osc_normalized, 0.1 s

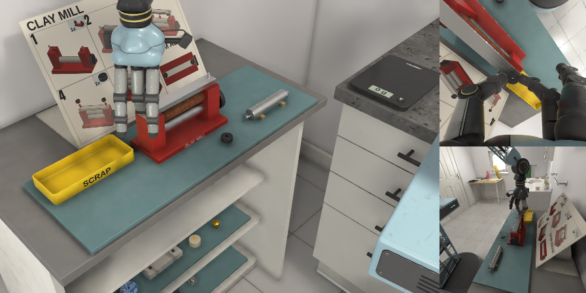R 717 96 150, 0 0 -100, -54 84 0, 21, tips 0 -23 176, 30 95 176, 0 21 178, -30 96 176. Camera 101 723 736, 44 -64 -63, -82 -57 1

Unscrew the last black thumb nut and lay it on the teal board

[0.000, 0.000, 0.000, -0.001, 0.003, 0.298, 0.92, 0.000, 0.000, 0.000, 0.000, 0.000, 0.000, 0.000, 0.000, 0.000, 0.000, 0.000, 0.000]
